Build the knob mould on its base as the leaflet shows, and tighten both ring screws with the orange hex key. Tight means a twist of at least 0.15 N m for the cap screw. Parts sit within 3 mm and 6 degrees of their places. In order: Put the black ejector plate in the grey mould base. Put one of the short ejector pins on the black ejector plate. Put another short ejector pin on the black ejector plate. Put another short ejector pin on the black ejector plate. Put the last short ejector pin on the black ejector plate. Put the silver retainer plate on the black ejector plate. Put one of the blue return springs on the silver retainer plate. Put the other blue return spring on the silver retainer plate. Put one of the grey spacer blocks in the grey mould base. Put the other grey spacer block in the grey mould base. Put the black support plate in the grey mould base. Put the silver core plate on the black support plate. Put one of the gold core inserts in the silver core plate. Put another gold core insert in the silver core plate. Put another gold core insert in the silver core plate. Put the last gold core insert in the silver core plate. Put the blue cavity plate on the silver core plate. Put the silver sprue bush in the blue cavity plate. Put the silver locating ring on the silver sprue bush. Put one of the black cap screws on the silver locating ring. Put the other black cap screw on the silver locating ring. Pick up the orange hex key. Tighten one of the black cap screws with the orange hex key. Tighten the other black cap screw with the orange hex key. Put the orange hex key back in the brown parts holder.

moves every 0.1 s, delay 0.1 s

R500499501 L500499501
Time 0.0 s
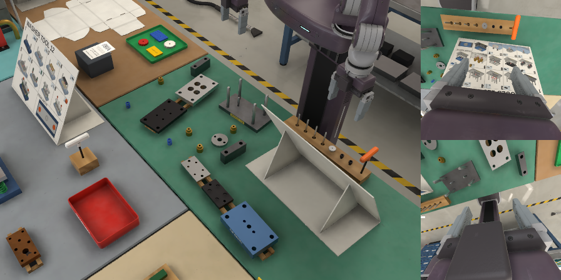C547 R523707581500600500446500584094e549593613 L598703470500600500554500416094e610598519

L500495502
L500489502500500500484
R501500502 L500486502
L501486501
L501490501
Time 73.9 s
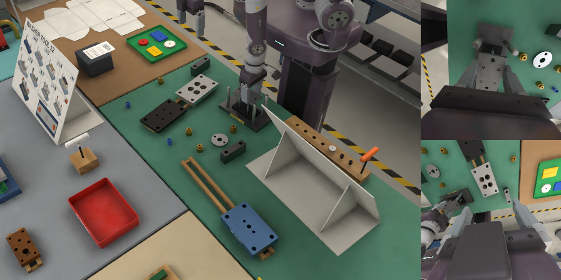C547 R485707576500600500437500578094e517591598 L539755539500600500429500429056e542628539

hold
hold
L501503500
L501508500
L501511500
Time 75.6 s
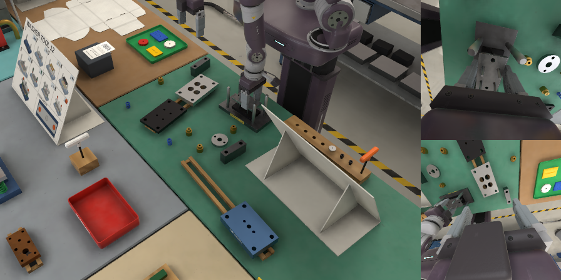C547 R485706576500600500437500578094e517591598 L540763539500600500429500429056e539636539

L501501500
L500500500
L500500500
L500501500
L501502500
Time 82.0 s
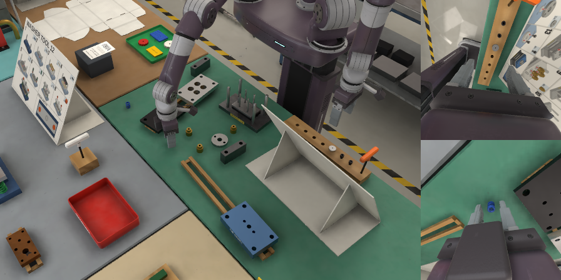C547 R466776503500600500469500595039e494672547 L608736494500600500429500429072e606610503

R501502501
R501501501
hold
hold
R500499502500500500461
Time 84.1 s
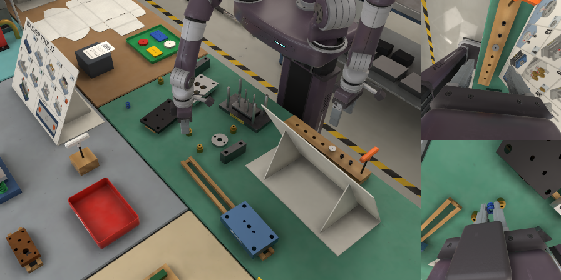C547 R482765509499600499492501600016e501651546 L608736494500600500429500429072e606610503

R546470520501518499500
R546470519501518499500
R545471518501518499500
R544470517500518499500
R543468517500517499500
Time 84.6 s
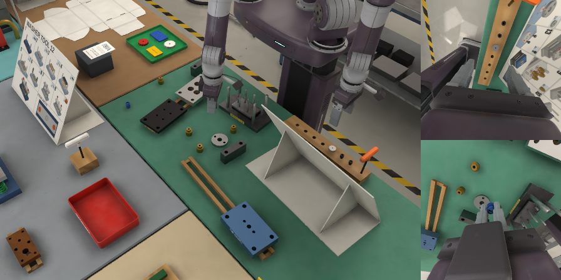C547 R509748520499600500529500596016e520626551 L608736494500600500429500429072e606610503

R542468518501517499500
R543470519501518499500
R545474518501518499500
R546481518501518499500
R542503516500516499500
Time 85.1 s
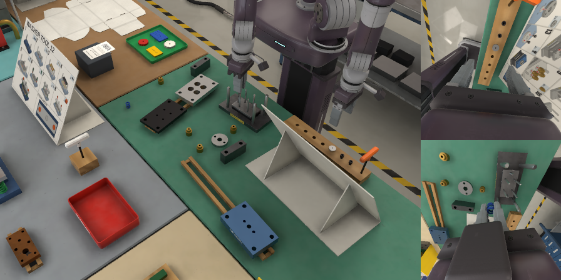C547 R530734529499600500556501583016e533613559 L608736494500600500429500429072e606610503

R534525514500514499500
R519543510500508499500
R506551506500503499500
R500546503
R498535501
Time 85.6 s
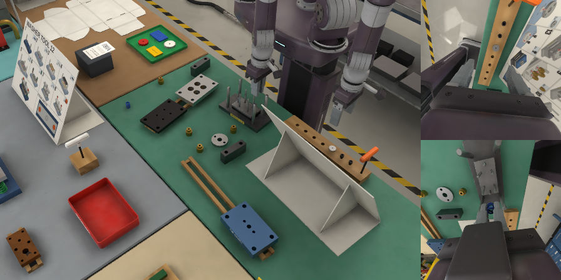C547 R544748535500600501571499571016e542623552 L608736494500600500429500429072e606610503

R499523501
R500514501
R501507501
R501503500
R500501501
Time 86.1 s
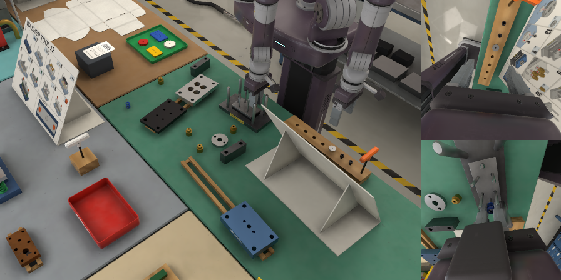C547 R544761535500600500571500570016e543634546 L608736494500600500429500429072e606610503

R500500501
Re501499491
Re501499491
Re501499493
Re501500493
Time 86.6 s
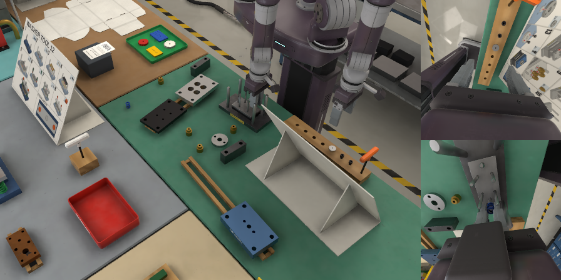C547 R544761535500600500571500570016e543635546 L608736494500600500429500429072e606610503

Re501500493
Re501499493
Re501499493
Re501499493
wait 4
R500500501
R499502501
R499503501499499500500
R499503500
R500502500
R500503500500500500500e500504502
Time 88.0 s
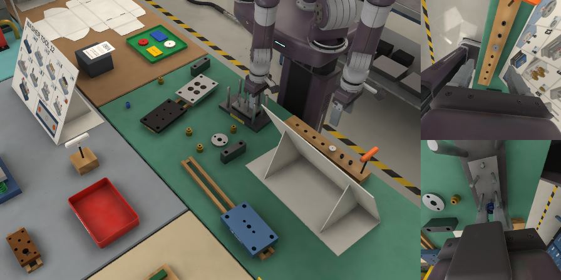C547 R544762535500600500570500571016e543636545 L608736494500600500429500429072e606610503

R499504501e500505503 Le500500498
R499504501
R500504501
R500505501
R500506501
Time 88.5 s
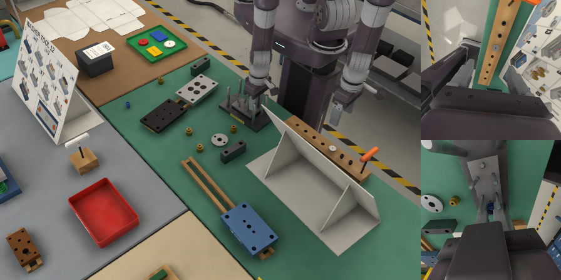C547 R544764535500600500570500571016e543638545 L608736494500600500429500429072e606610503

R501505501
R501505501
R500504501
R500503501
R500503501
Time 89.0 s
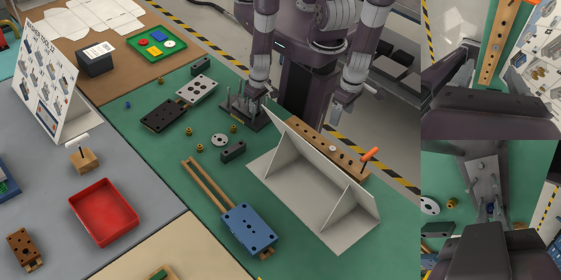C547 R544768535500600500570500571016e543641544 L608736494500600500429500429072e606610503

hold
hold
R500499501
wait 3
R500500501500500500514
hold
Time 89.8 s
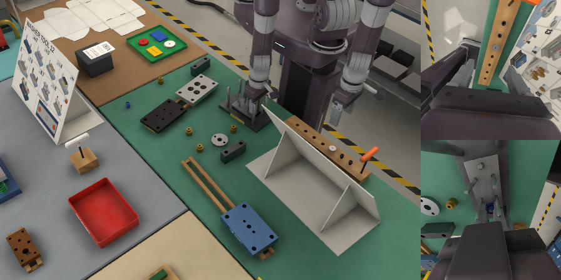C547 R544768535500600500570500571016e543642544 L608736494500600500429500429072e606610503

hold
hold
hold
hold
R499487501
R499473502e498476512
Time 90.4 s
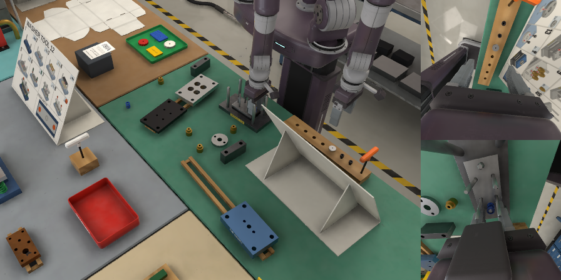C547 R544768535500600500570500571030e543642544 L608736494500600500429500429072e606610503

R498459503e497463521
R494450503
R483449504
R472457505501500500504
R460474506
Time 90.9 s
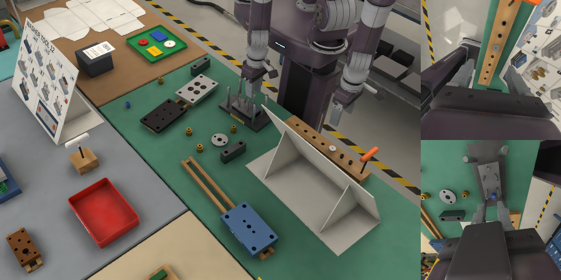C547 R537742536500600499570500571034e537619558 L608736494500600500429500429072e606610503

R451491507
R446503510
R445510513501499501500
R446512512
R447512510500499501500
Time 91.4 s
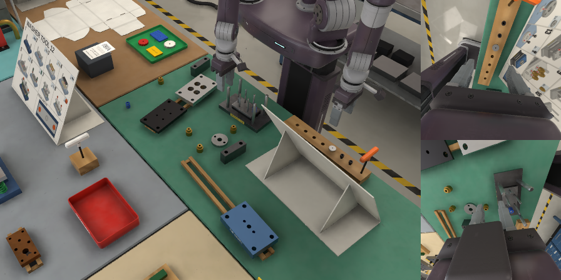C547 R510744540501600500570499572034e517620560 L608736494500600500429500429072e606610502

R446513510
R444513511500499501504
R444513512
R445513511
R446513510
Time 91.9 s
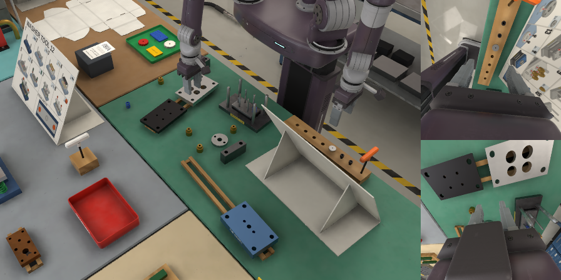C547 R483750544501600500569499573038e500627563 L608736494500600500429500429072e606610502

R446512509
R446511509500499502500
R445511510
R446511511
R447512512500499501500
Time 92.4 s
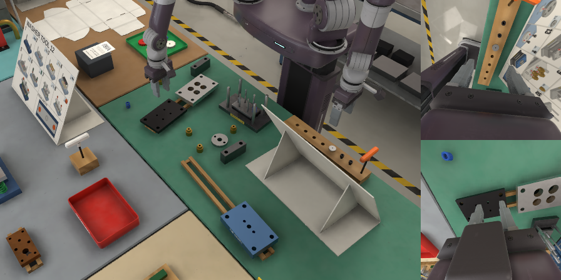C547 R454757548501600500568499573038e483638569 L608736494500600500429500429072e606610502

R447512511
R446512509500500501504
R451511508500500501500
R460510507
R475510504500499501497
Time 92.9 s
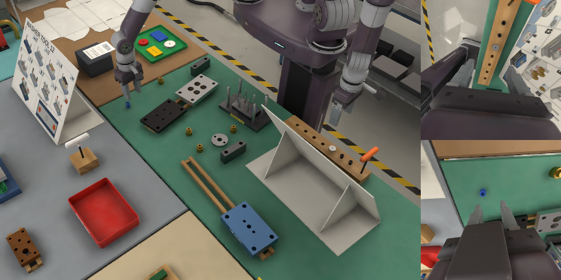C547 R427763552501600500568499574042e470655575 L608736494500600500429500429072e606610502

R489510502
R496508501
R499504501
hold
hold
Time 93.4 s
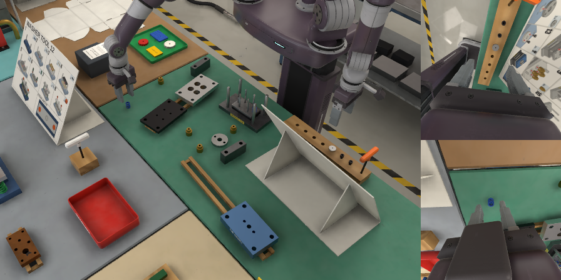C547 R422767552501600500567499574039e468665577 L608736494500600500429500429072e606610503

hold
R501507499
R501515498499500501500
R502519499
R501517500
R501512500
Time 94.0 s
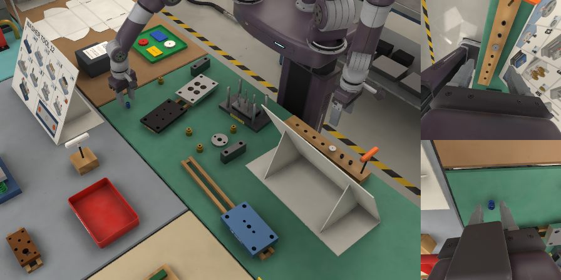C547 R422774552500600500567500574039e468671576 L608736494500600500429500429072e606610503

R501507501
R500504501
R499502501
hold
hold
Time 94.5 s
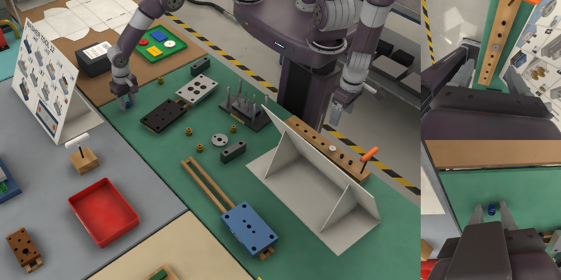C547 R422778552500600500567500574039e468674577 L608736494500600500429500429072e606610503

R501499500500500500461
hold
hold
hold
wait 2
R506493499
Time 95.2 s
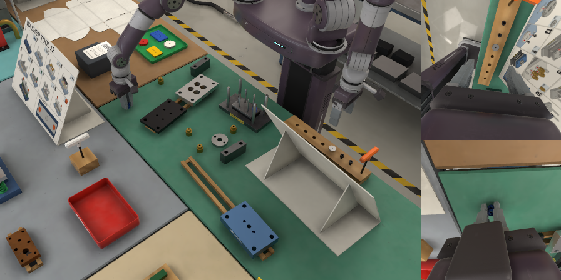C547 R422778551500600500567500574015e468674576 L608736494500600500429500429072e606610503

R513486497500498500500
R526480492501496500500
R537478488501494499500
R542479486500493499500
R542480487500493499500
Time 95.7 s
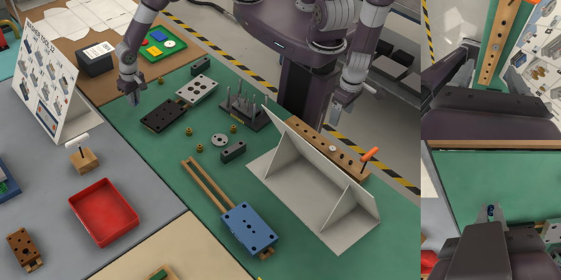C547 R432770548499600500563501578015e472661572 L608736494500600500429500429072e606610503

R541479486500493499500
R541478484500493499500
R540479485500493499500
R537481487500494499500
R528486491500496499500
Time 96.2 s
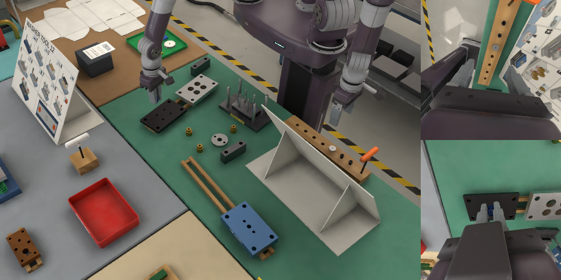C547 R454759540499600500552501585015e483644566 L608736494500600500429500429072e606610503

R519490495500497499500
R510495498
R503498500
hold
hold
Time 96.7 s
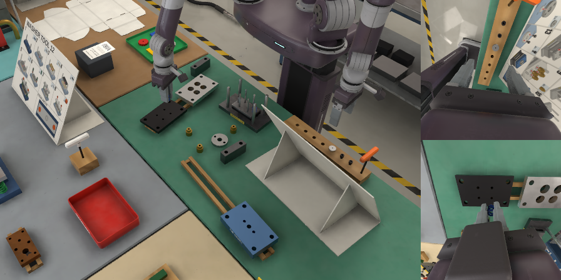C547 R463755537500600500548501588015e488638563 L608736494500600500429500429072e606610503

B500500499
B496504492
B490511479
B483519465
B477526452
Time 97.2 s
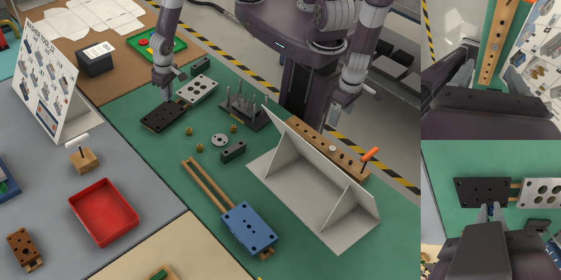C547 R463755540500600500551500586015e491638566 L607736493500600500427500431072e606610501

B472532441
B469536433
B467539429
B467539427
B468538429
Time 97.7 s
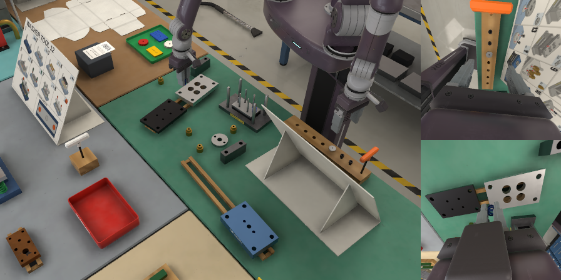C547 R479755562500600499569501573015e511638581 L609736484500600500414500449072e609610492

B470535436
B474530444
B479523455
B485516469
R498501503500500499500 B492509484
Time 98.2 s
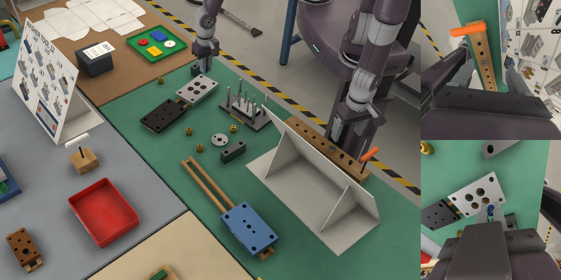C547 R499755579499600500583501555015e533638591 L608736473500600500405500470072e609610482

hold
hold
hold
hold
hold
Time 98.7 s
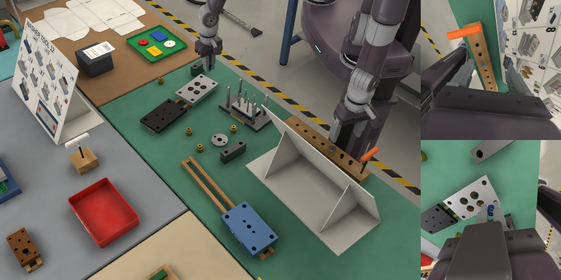C547 R501755581500600500585500553015e536639592 L606736473500600500404500473072e609610481

hold
R501499500
hold
hold
hold
